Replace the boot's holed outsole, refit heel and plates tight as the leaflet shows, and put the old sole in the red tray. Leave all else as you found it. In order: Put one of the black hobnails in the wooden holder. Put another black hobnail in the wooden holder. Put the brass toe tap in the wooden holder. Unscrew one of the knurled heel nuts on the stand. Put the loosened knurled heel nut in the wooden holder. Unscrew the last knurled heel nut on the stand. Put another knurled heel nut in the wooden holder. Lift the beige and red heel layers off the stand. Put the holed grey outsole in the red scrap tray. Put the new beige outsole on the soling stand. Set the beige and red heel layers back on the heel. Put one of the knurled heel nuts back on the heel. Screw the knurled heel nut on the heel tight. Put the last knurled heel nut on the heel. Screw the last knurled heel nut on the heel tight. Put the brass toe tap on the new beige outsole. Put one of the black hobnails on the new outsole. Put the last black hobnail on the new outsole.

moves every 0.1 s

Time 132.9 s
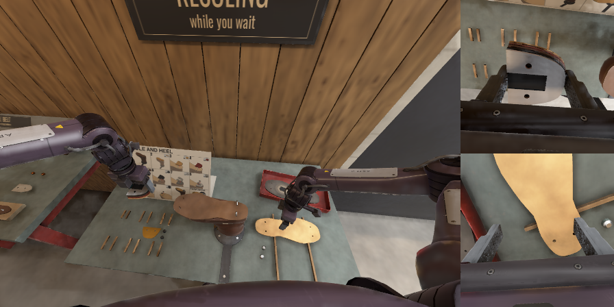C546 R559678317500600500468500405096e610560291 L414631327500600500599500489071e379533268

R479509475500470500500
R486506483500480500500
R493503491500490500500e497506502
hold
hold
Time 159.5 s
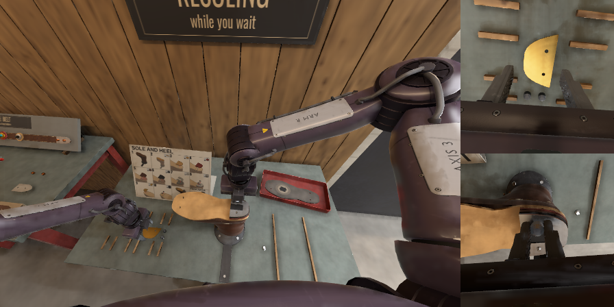C546 R506632317500600500600500493017e571528311 L404688307500600500509500600062e376563263

R501503499
hold
hold
R501501498500515500500
R501501499500531500500
R501501499500542500500
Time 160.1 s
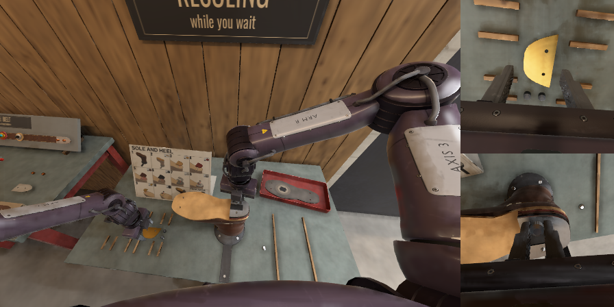C546 R506633317500600500597500477017e572530311 L404688307500600500509500600062e376563263

R501501499500550500500
R501501499500554500500
R501501499500555500500
R500501499500554500500e499503501
R500501499500554500500e497497500
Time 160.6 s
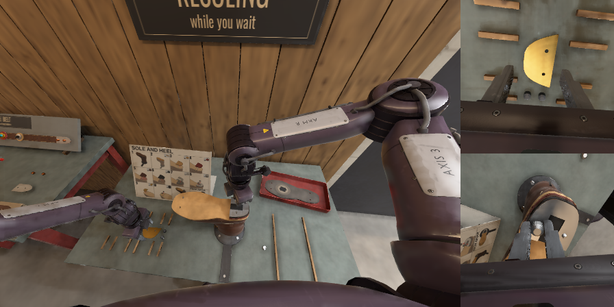C546 R506633317500600500527500404017e573535312 L404688307500600500509500600062e376563264

R500501500500554500500
R500501500500555500500e499499500
R500501500501555500500
R501501500501554500500e500504501
R501501500501554501500e499498500
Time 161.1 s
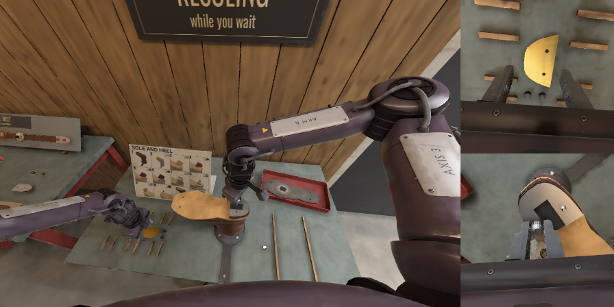C546 R506632317500600500431500428017e574535312 L404688307500600500509500600062e376563264

R501500500501555501500
R501501500500555500500e499500500
R501501500500554500500e497498500
R501501500501555500500
R501501500501555500500e499501501
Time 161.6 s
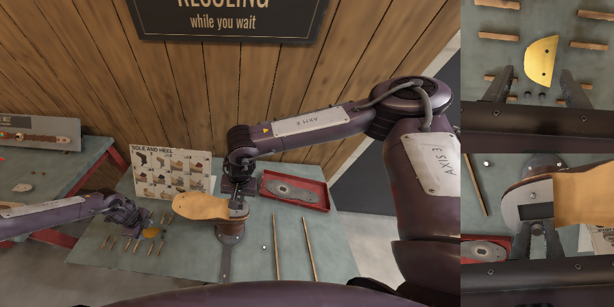C546 R506632317500600500403500523017e574535312 L404688307500600500509500600062e376563264

R501500500500554500500e498497500
R501500500500554500500e499503501
R501500500500555500500e499499500
R502500500500555500500
R502501500500554500500e499500500
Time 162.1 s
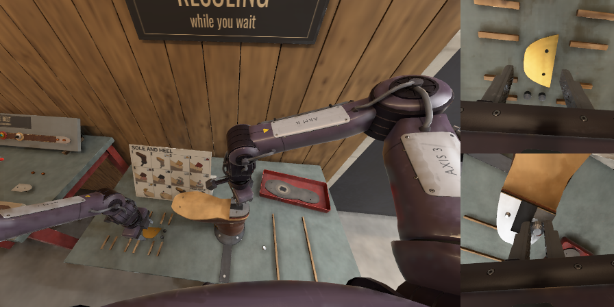C546 R506632317500600500471500596017e574535312 L404688307500600500509500600062e376563264

R502501500500554500500e497497500
R502501500500554500500
R502501499500552500500e498502501
R501501499500545500500e496496500
R501501499500536500500
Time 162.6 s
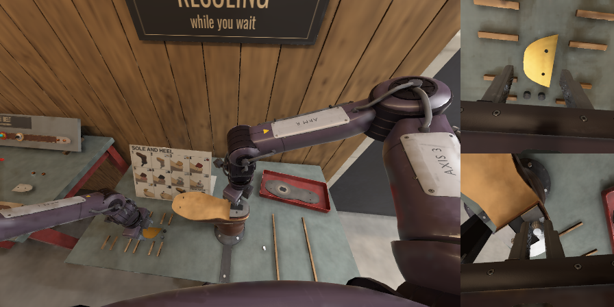C546 R506633317500600500563500577017e574534312 L404688307500600500509500600062e376563264

R501500499500524500500
R501500499500514500515
R501500499500508500510
R501500499500502500500
R501500499500486500500
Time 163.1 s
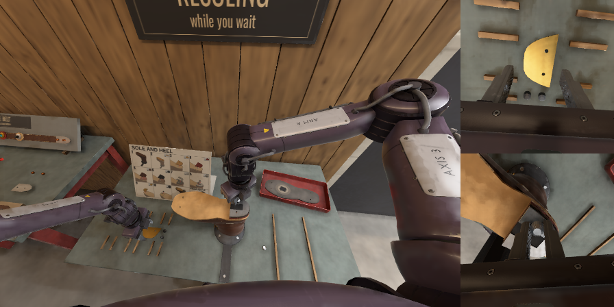C546 R506632317500600500582500558017e574536312 L404688307500600500509500600062e376563263

R501500499500469500500
R501500499500457500500e494489499
R501499499500449500500
R501499499500446500500
R502500498500447500500e494488498
